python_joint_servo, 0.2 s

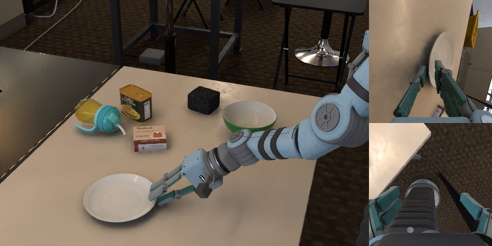R joints 29 -15 72 -13 -101 5, 441 -109 901, 0 0 -100, 0 -100 0, 120. L joints 6 25 49 -38 -34 1, 361 572 797, 40 69 -61, 31 53 79, 19. Torso joints 474. Camera -442 900 1532, 76 -37 -53, -43 -90 0
right.servo_j([0.512, -0.263, 1.250, -0.234, -1.771, 0.084])
right.gripper.move(0.120)
left.servo_j([0.098, 0.443, 0.851, -0.663, -0.591, 0.025])
left.gripper.move(0.019)
torso.move(0.474)

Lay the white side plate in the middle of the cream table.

right.servo_j([0.511, -0.263, 1.251, -0.234, -1.772, 0.084])
left.servo_j([0.193, 0.448, 0.669, -0.741, -0.496, 0.090])
